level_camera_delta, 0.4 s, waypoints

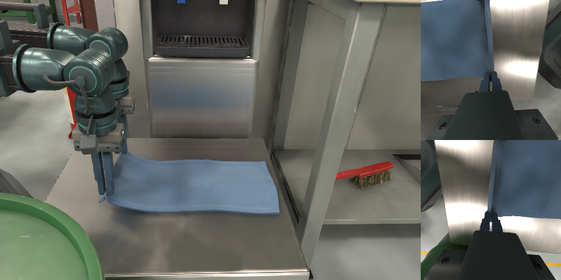R -193 425 507, -3 100 0, 100 3 4, 5. L -198 425 654, 0 100 0, -100 0 -5, 5. Camera 909, 2 52 85, 100 -3 0

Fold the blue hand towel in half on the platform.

R500454500500499500501 L500454500500500500501
